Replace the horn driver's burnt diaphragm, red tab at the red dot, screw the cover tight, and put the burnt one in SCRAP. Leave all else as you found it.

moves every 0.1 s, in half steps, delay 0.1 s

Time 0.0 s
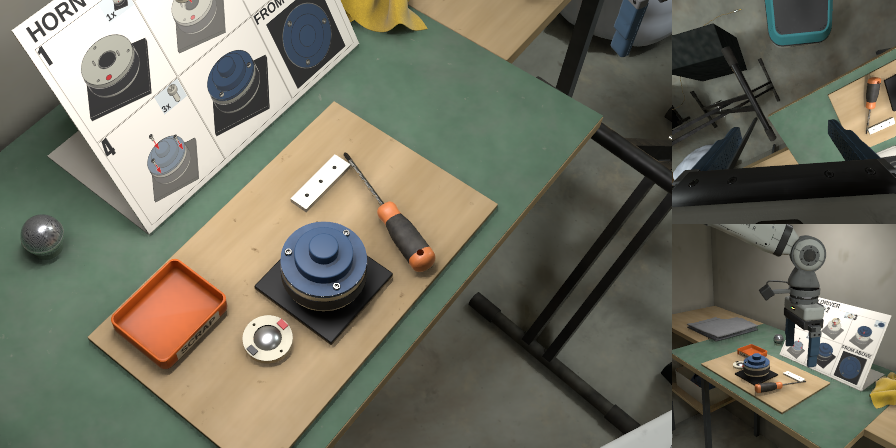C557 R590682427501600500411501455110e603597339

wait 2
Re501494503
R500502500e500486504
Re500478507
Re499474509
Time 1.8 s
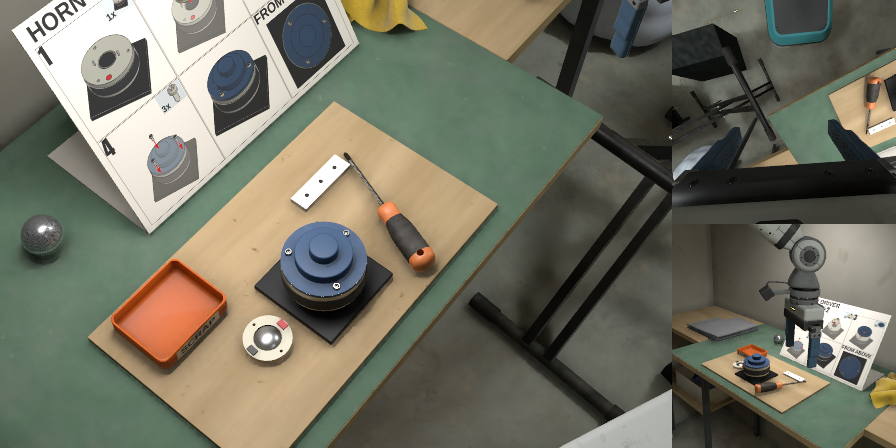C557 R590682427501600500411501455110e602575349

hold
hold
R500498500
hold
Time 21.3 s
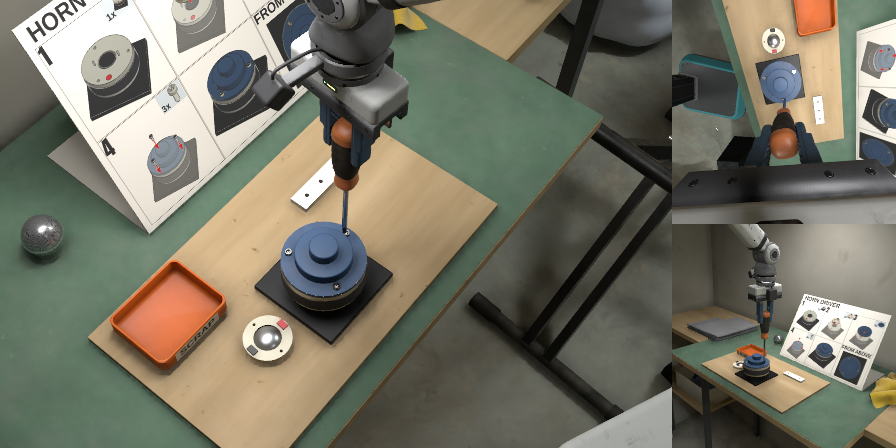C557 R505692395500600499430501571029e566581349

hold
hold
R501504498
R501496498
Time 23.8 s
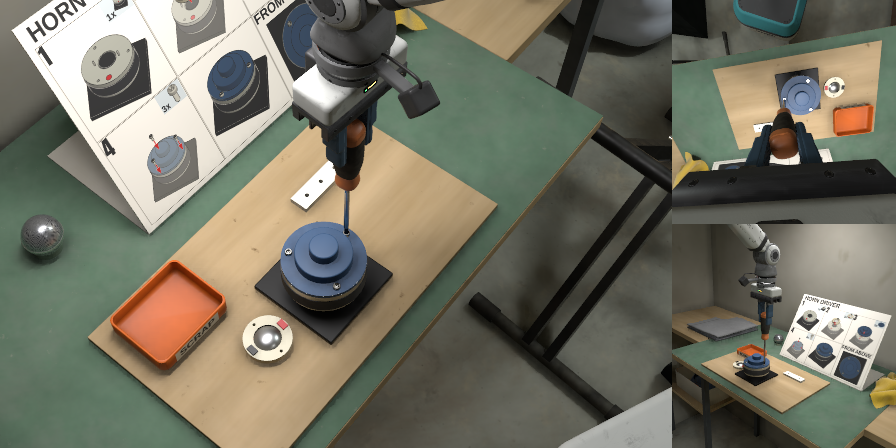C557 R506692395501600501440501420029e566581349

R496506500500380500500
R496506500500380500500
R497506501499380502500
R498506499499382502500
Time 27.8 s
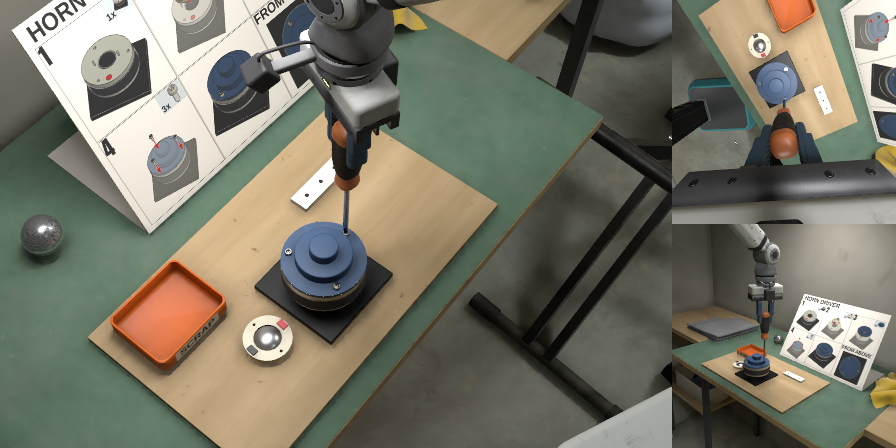C557 R505692396501600499451501587029e566581349

hold
R500506500499452502500
R500506500499402502500
R502506501500376500500
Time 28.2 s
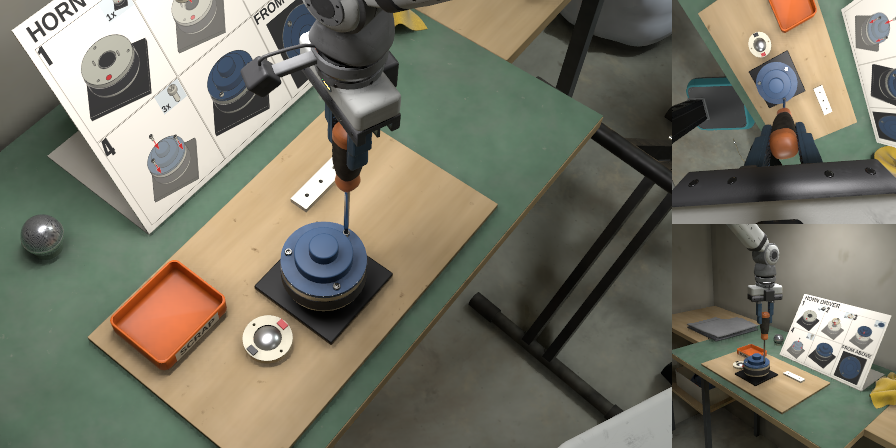C557 R505692396501600500451500587029e566581349

R502506501500374500500
R501506503500372500500
R501506503500372500500
R499506502500372500500
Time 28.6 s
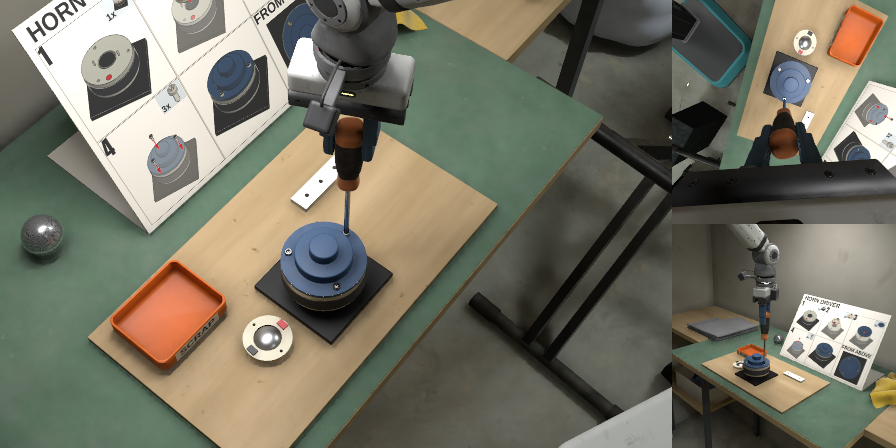C557 R506692395501600500401501512029e567581349

R499506502500372500500
R499506502500372500500
R499506502500372500500
R499506502499372502500
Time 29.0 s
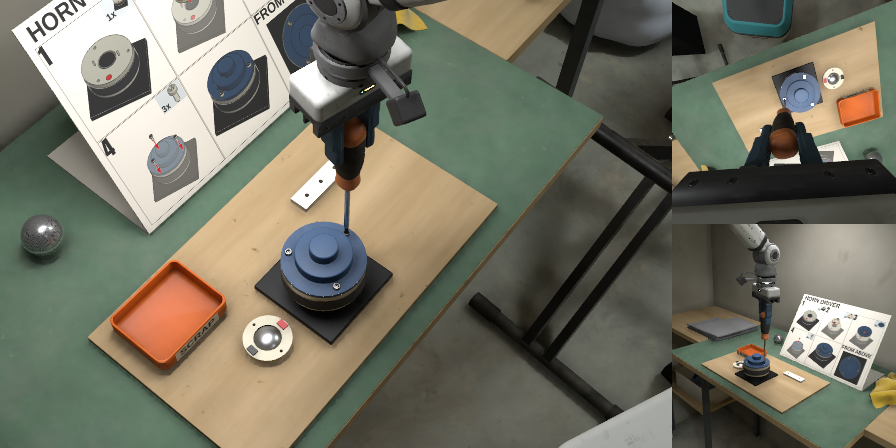C557 R506692395501600501420501440029e566581349

R497506501499372502500
R497506501500372500500
R496506500500372500500
R497506501499372502500
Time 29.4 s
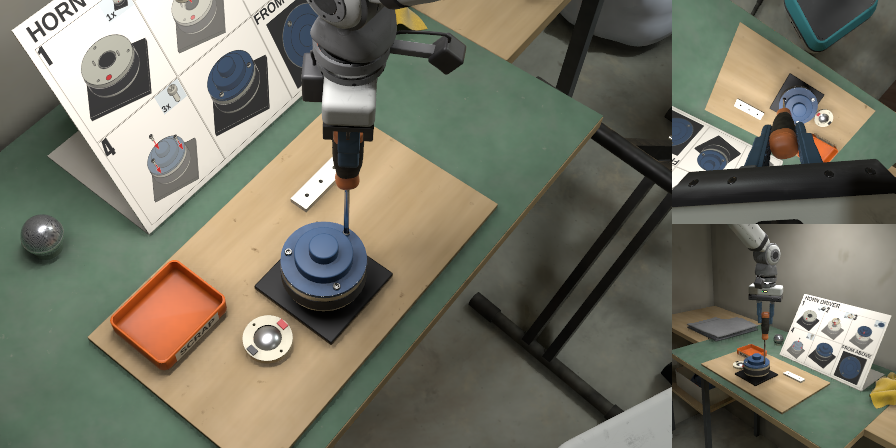C557 R507692395500600501506501400029e566581349

R498506499499372502500
R497506498499372502500
R497506498500372500500
R497506498497372501500
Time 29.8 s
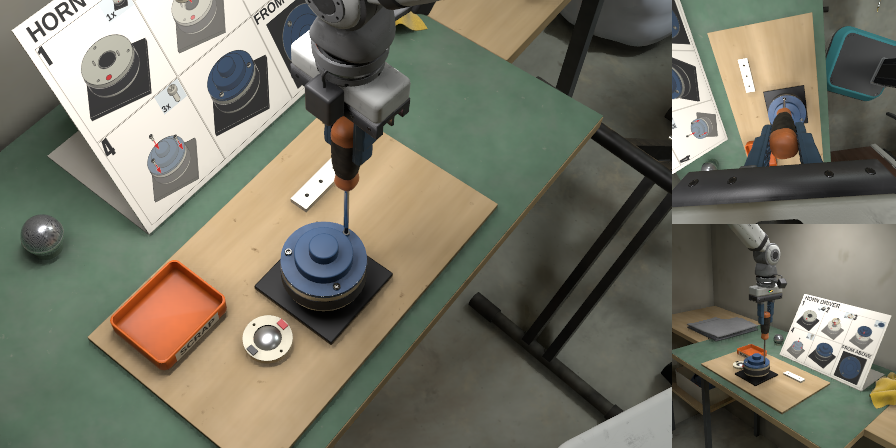C557 R507692395500600501573501432029e566581349

R498506499497374501500
R499506497499374502500
R499504497499380502500
R498498499499418502500
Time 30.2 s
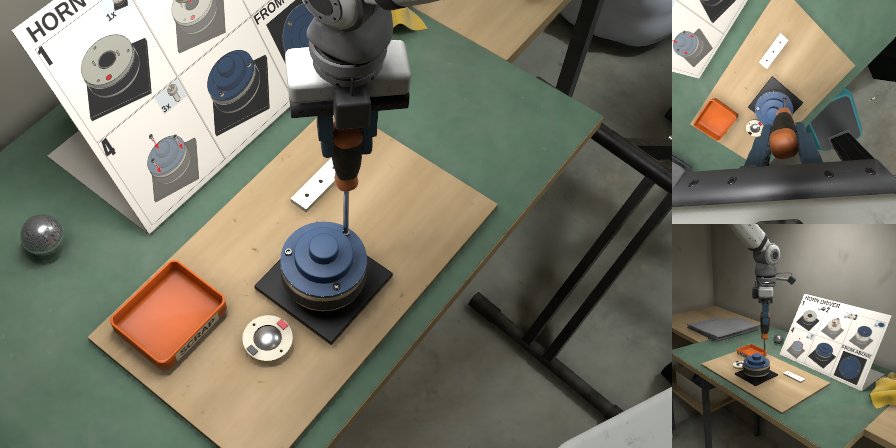C557 R507692396500600501598500522029e566581349

R500490500497470501500
R500488500499540502500
R500492500499594502500
R502498501500622500500
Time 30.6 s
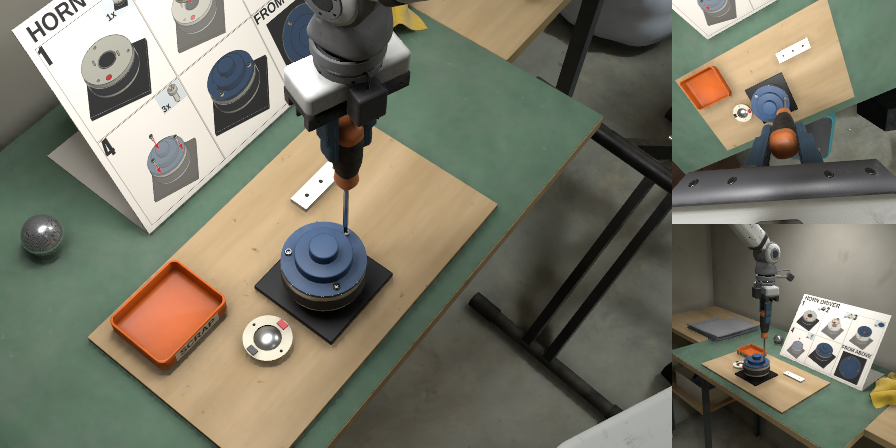C557 R506691396499600500589501545029e567581349

R502500501500626500500
R502500501500624500500
R503498499500624500500
R502500501498626499500
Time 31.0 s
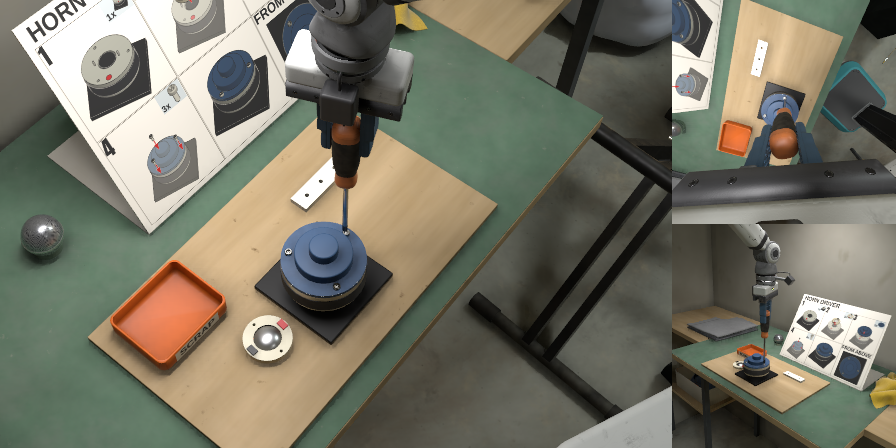C557 R507691396499600500593501463029e567581349

R500500500498626499500
R500500500500626500500
R501498498501626498500
R503498499500626500500
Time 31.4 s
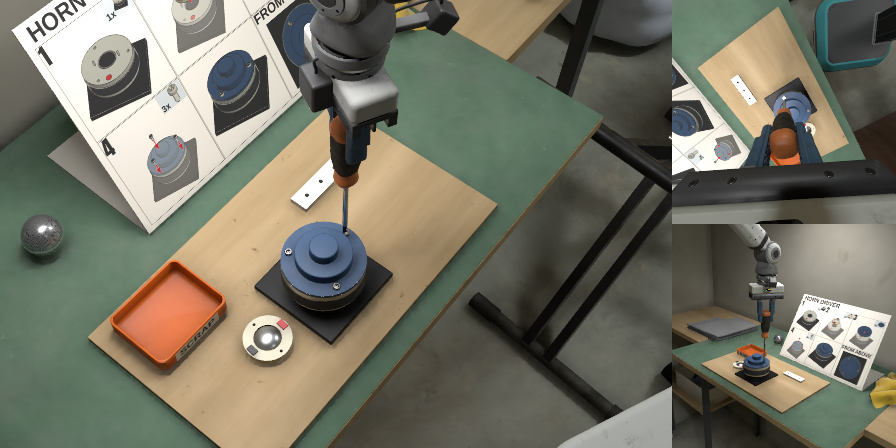C557 R507691395500600500531501405029e567581349

R501498498500626500500
R501500498500626500500
R501500498500624500500
R501500498500624500500
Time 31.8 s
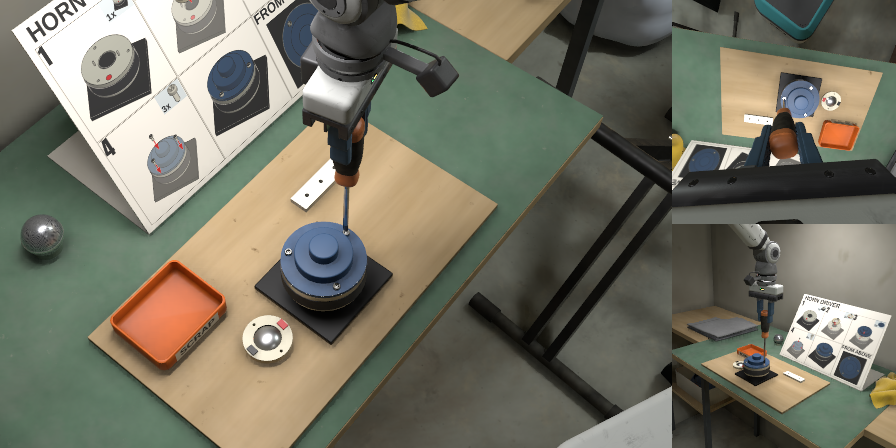C557 R506691395501600501447501415029e567581349

R501498498500626500500
R501498498500626500500
R499498497500626500500
R498500499500626500500
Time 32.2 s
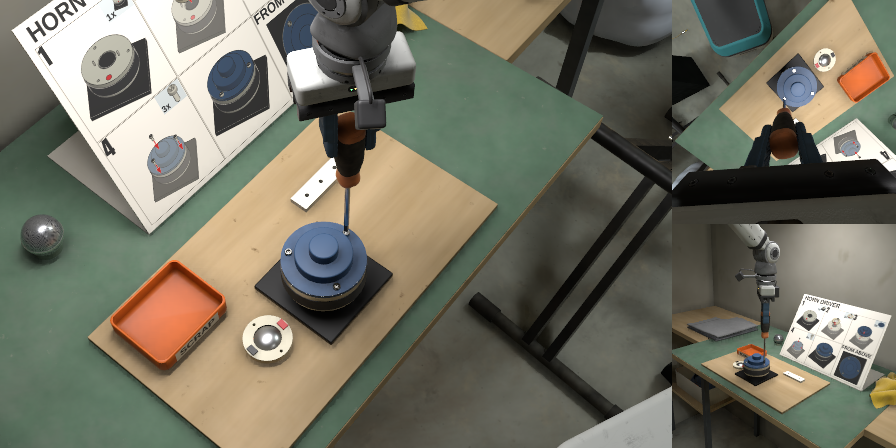C557 R506691395501600500401501485029e567581348

R498500499500626500500
R500502500500626500500
R500502500502618501500
R500504500502578501500
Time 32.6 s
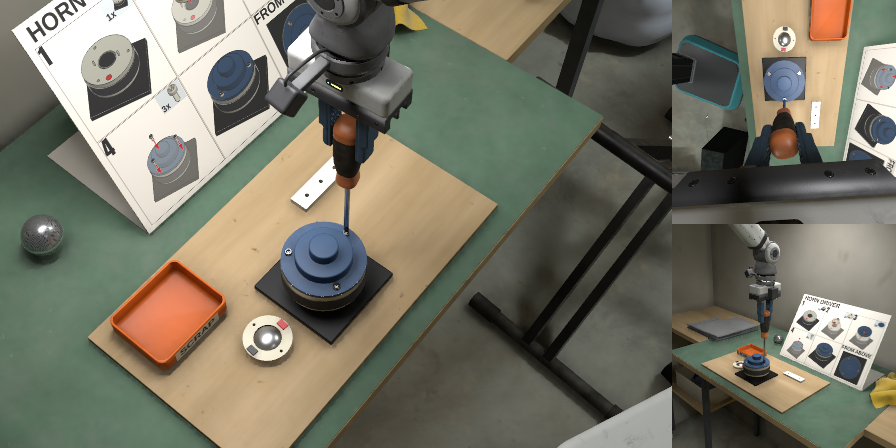C557 R505691395501600499425501566029e567581349

R498506499
R500508500500506500500
R500508500
R500506500
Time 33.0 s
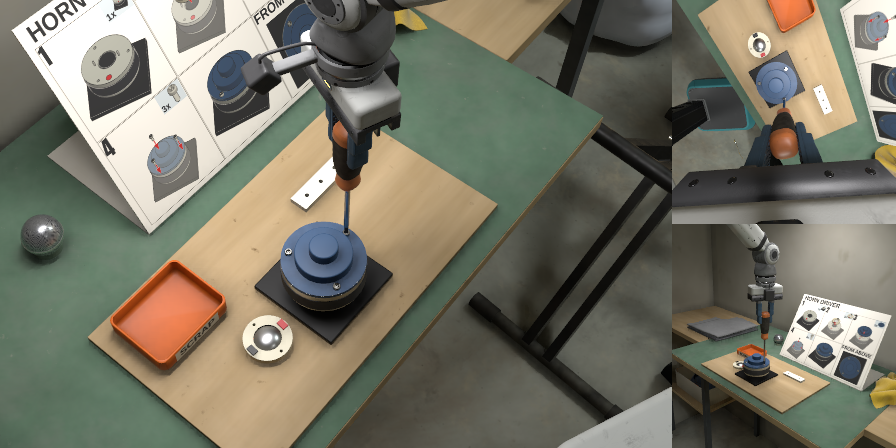C557 R505692396500600500451500587029e566581349

hold
hold
R500506500500452500500
R500506500500402500500
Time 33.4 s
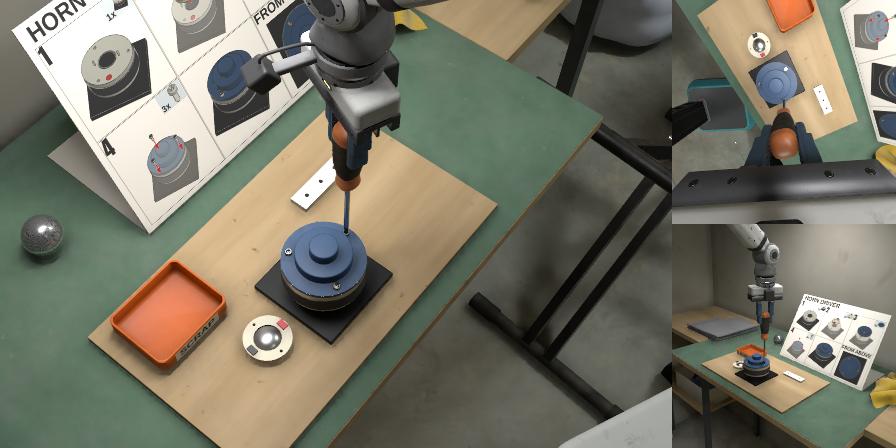C557 R505692396500600500451500587029e566581349

R502506501500376500500
R502506501500374500500
R501506503500372500500
R499506502500372500500
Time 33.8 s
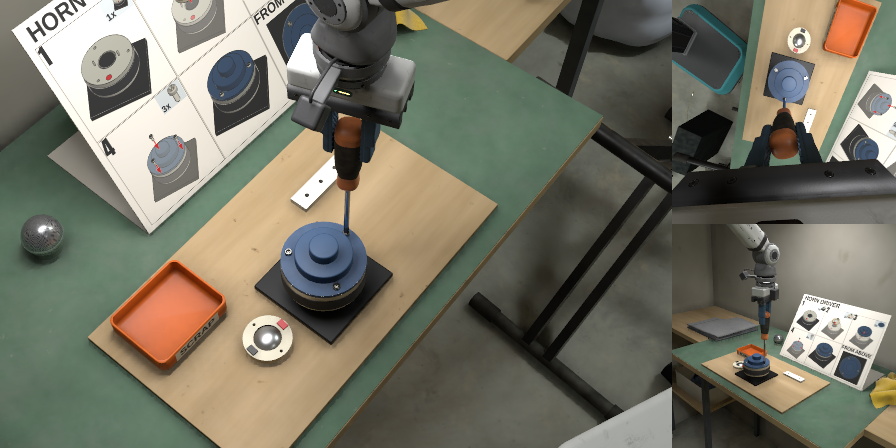C557 R505692395501600500403501523029e567581349

R499506502500372500500
R499506502500372500500
R499506502499372502500
R499506502499372502500
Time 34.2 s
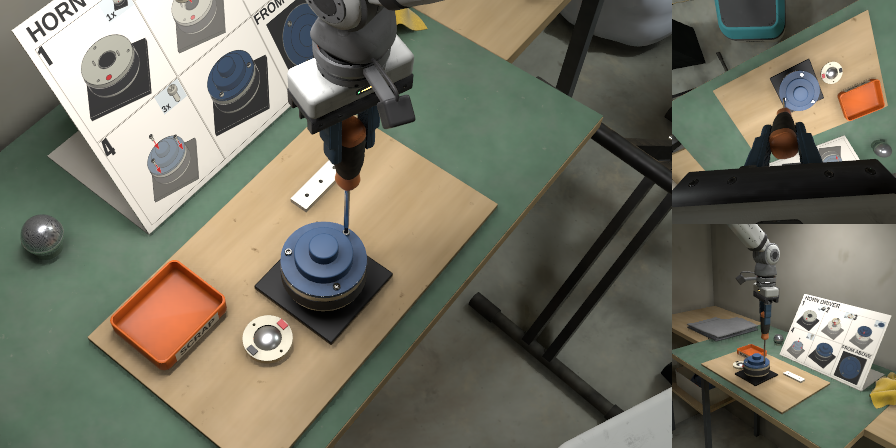C557 R506692395501600501420501440029e566581349

R499506502499372502500
R497506501500372500500
R498506499500372500500
R498506499499372502500
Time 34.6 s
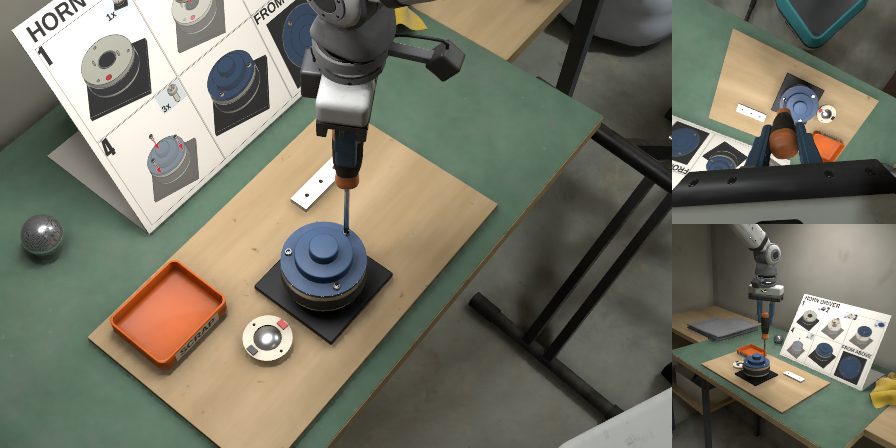C557 R507692395501600501495501400029e566581349

R498506499499372502500
R498506499499374502500
R497506498500374500500
R497506498499372502500
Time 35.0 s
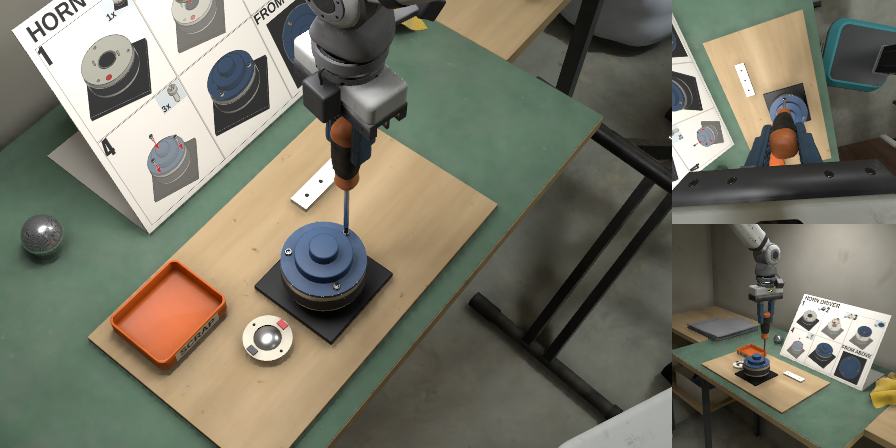C557 R507692395500600501565501424029e566581349

R497506498499372502500
R498506499497372501500
R499506497499372502500
R499504497499380502500
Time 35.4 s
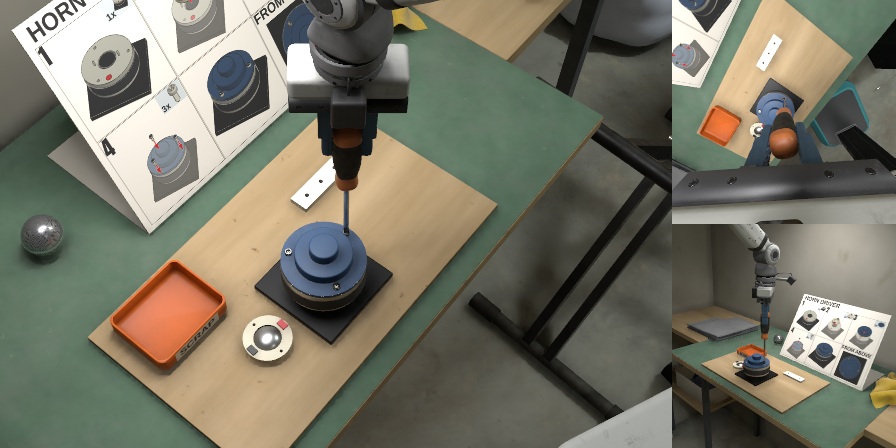C557 R507692396500600500599500511029e566581349

R499496497499420502500
R497490498497470501500
R498488499499540502500
R502492501500594500500
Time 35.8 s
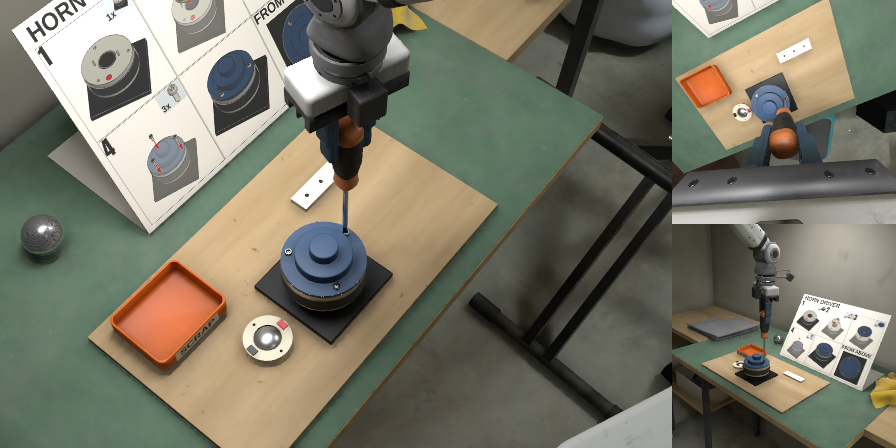C557 R506691396500600500585500553029e567581349

R503498502500622500500
R502500501500624500500
R500500500500624500500
R500498500500624500500
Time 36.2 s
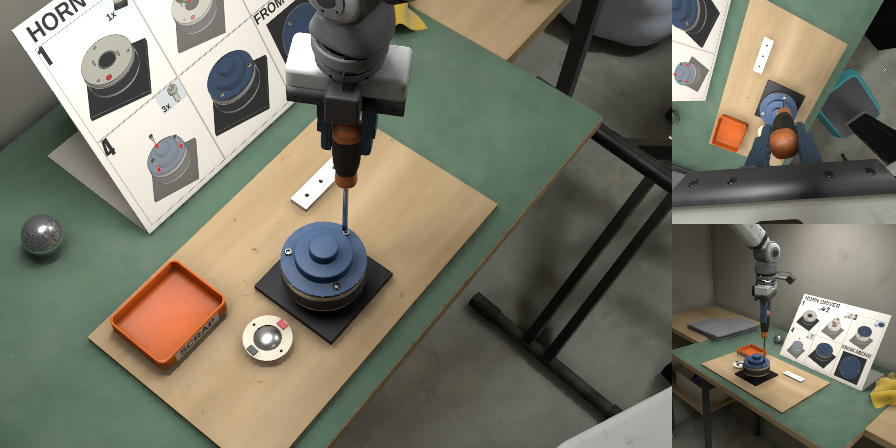C557 R507691396499600500596501473029e567581349

R500500500500626500500
R502500501500626500500
R502500501498626499500
R502498501498626499500
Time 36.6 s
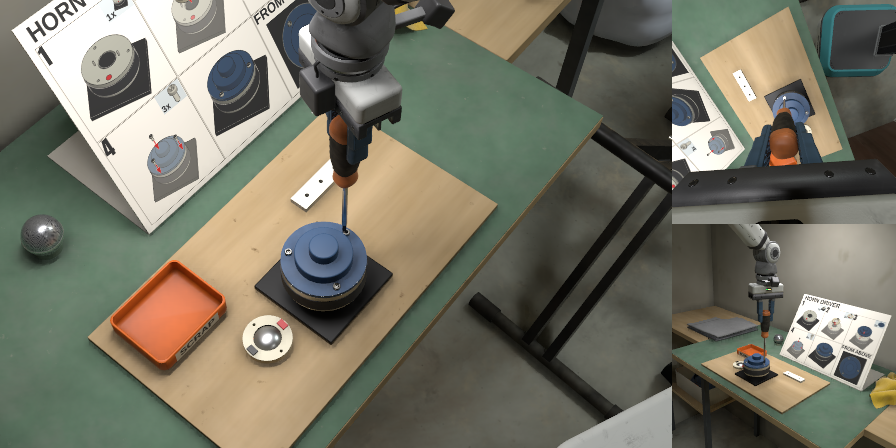C557 R507691395500600501542501409029e567581349

R502500501500626500500
R503500499500626500500
R502500497500626500500
R501498498500626500500
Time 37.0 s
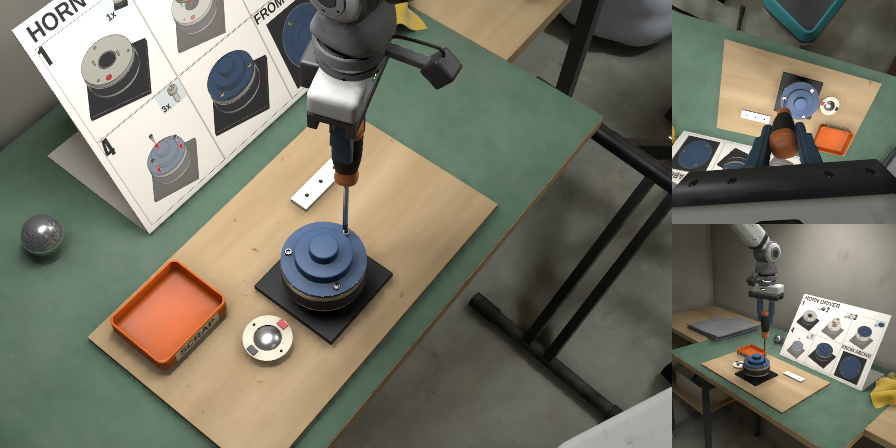C557 R506691395500600500457501410029e567581349

R501498498500624500500
R501498498500624500500
R501500498500626500500
R498500499500626500500
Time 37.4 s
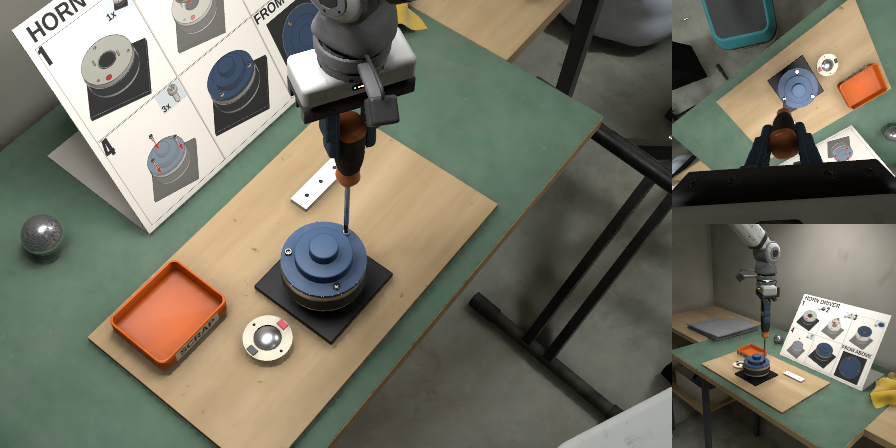C557 R506691395501600500403501474029e567581349

R498500499500626500500
R499500497500626500500
R499502497500626500500
R498502499500618500500
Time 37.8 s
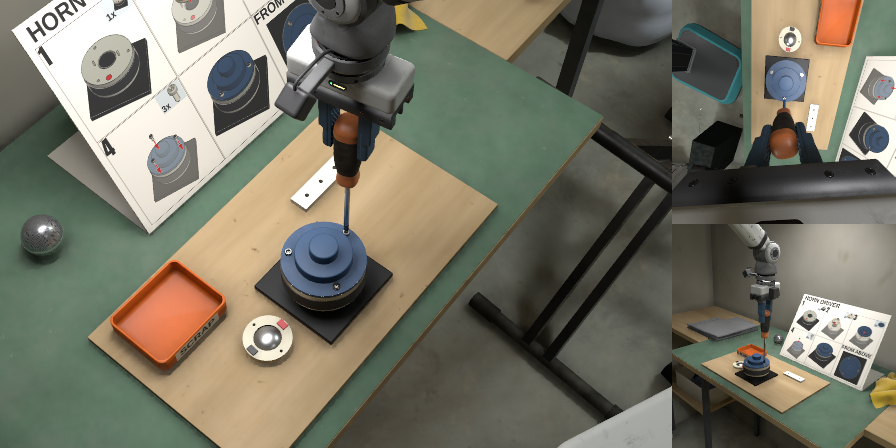C557 R505691395501600499412501548029e567581349

R500504500500578500500
R500504500
R501508498502506501500
R499508497
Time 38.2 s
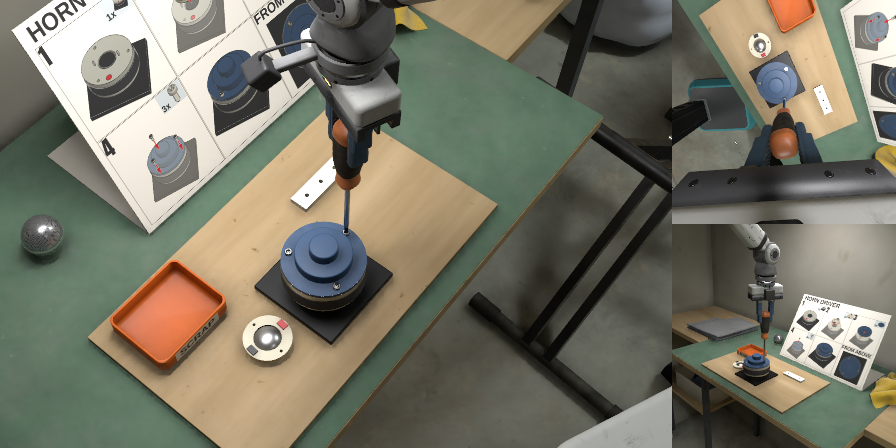C557 R505692396500600499451501587029e567581349

hold
R500506500
hold
hold
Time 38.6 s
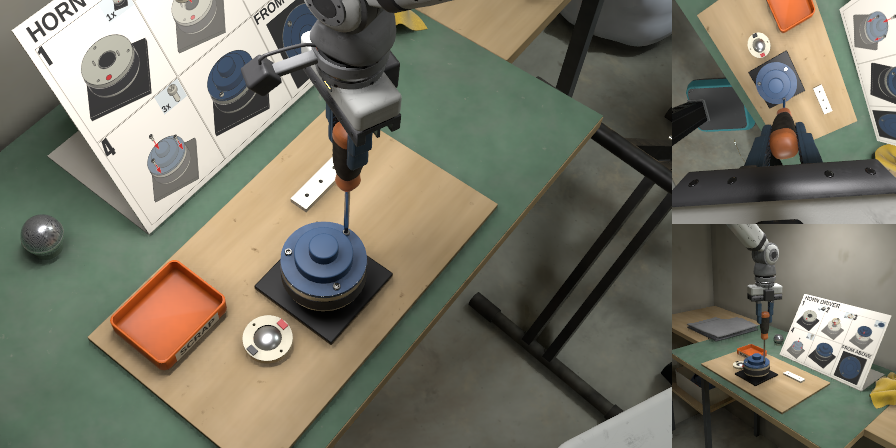C557 R505692396500600500452500588029e567581349

R500506500498452499500
R502504501498402499500
R502504501498374499500
R502504501500374500500
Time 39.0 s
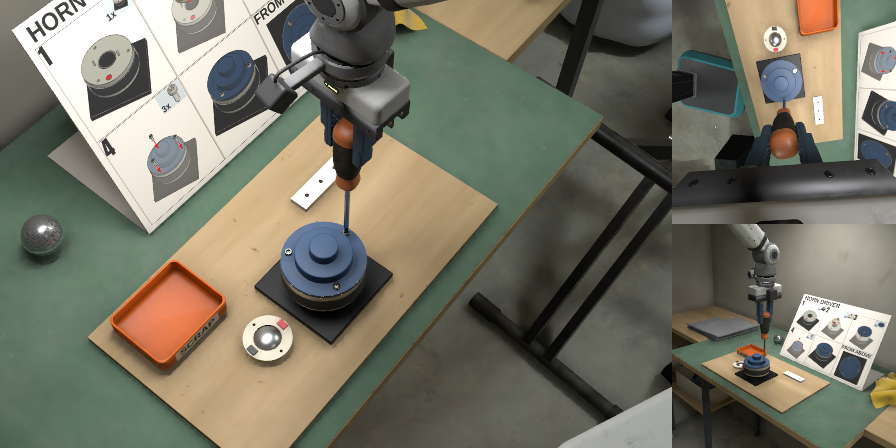C557 R505692395501600500421501561029e566581349

R502504501500374500500
R500504500500372500500
R499504502500372500500
R499504502500372500500
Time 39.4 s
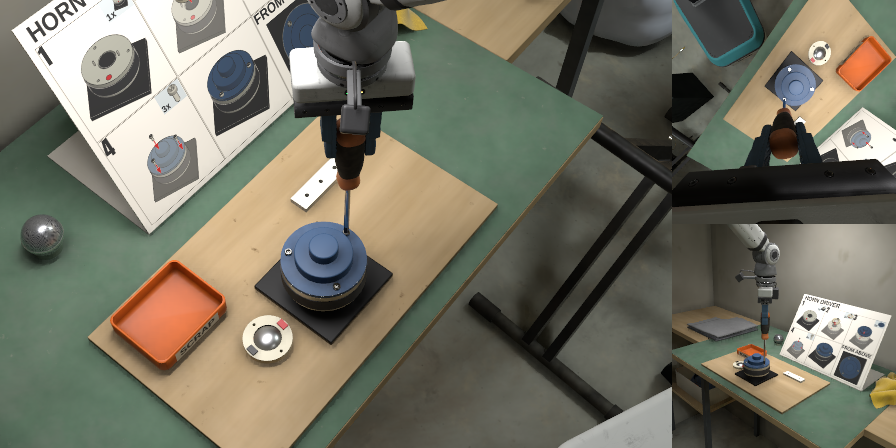C557 R506692395501600500402501479029e567581349

R499504502500372500500
R499504502500372500500
R497504501500372500500
R497504501499372502500
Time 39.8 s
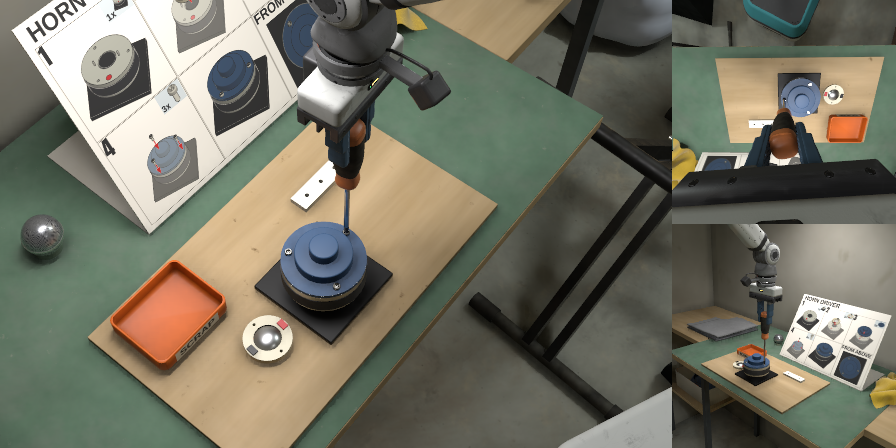C557 R506692394501600501453501412029e567581349

R497504501499372502500
R497504501499372502500
R497504501499372502500
R498504499499372502500
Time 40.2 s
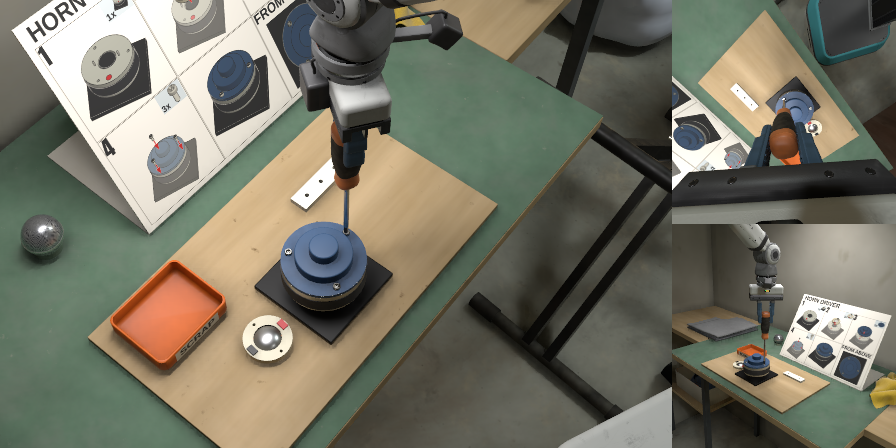C557 R507692395500600501537501407029e566581349

R498506499499372502500
R498506496499372502500
R498506496500372500500
R499506497499374502500
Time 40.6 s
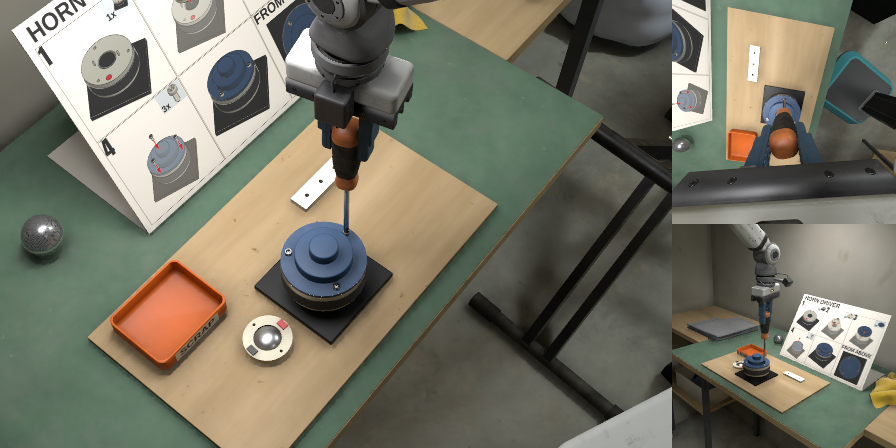C557 R507692396500600501595500469029e566581349

R499506497497374501500
R498504499497380501500
R498496499498418499500
R501490498497470501500
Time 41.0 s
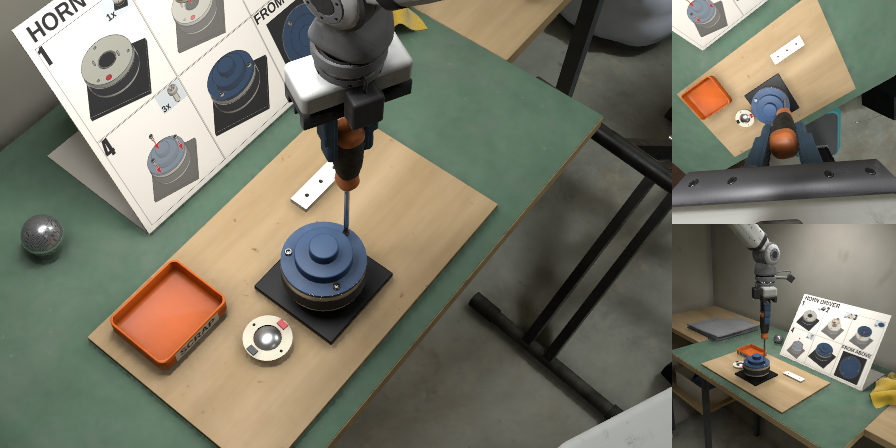C557 R506692396500600500588500548029e566581349

R501488498499540502500
R500492500499594502500
R499498502500622500500
R499500502500626500500
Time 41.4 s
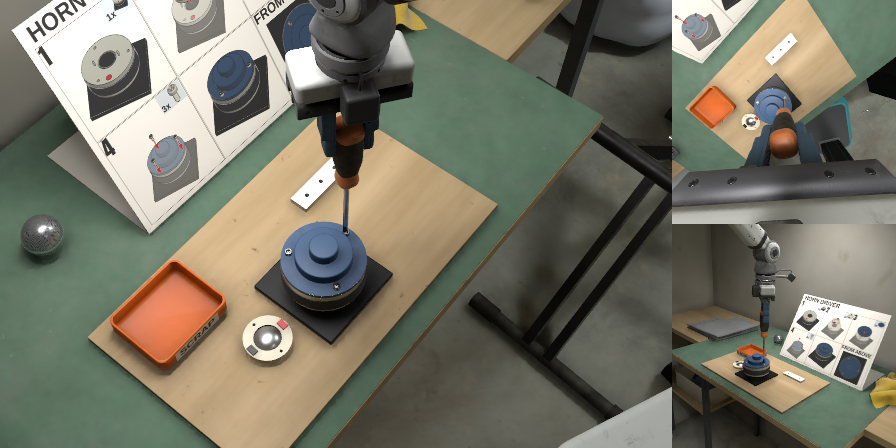C557 R507690396499600500599501516029e567581348

R502500501500624500500
R503498499500624500500
R502498501500626500500
R502498501500626500500
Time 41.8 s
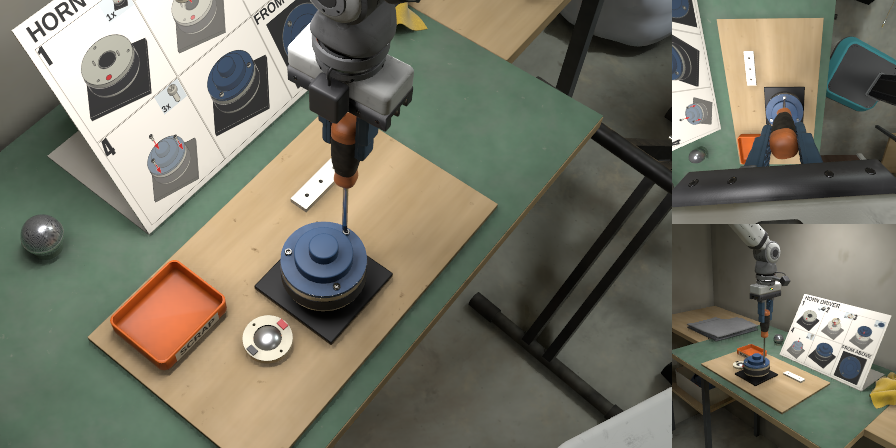C557 R507690395499600501576501435029e567581349

R502498501498626499500
R501498498498626499500
R501500498500626500500
R501500498500624500500
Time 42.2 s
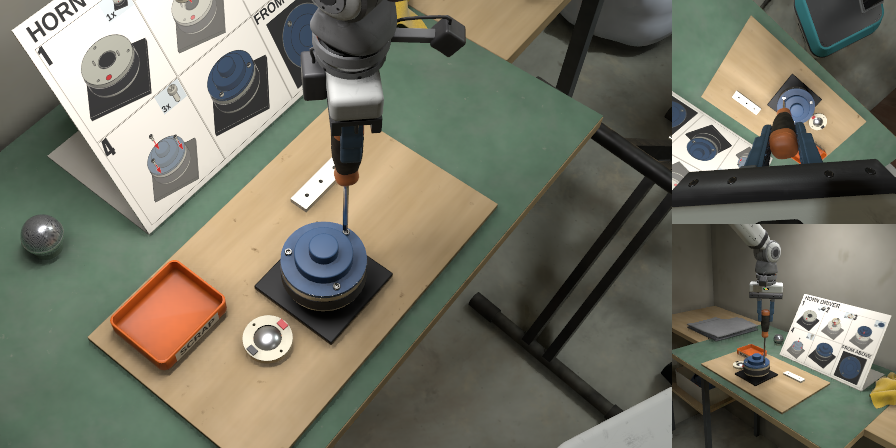C557 R506690395500600500499500400029e567581349

R501500498500624500500
R501500498500626500500
R501500498500626500500
R501498498500626500500
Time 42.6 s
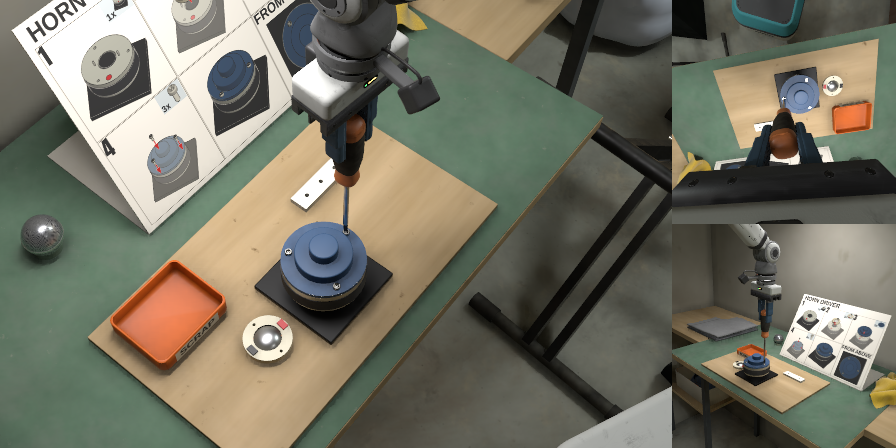C557 R506691394501600501423501436029e567580348

R500498500500626500500
R498500499500626500500
R498500499500626500500
R501500498500626500500
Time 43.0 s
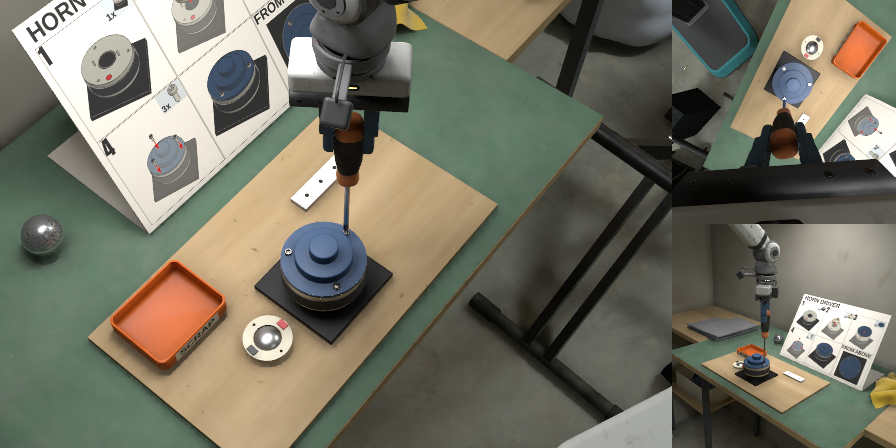C557 R505691395501600500402501517029e567580348

R500502500500626500500
R500502500500618500500
R498504499500578500500
R500504500
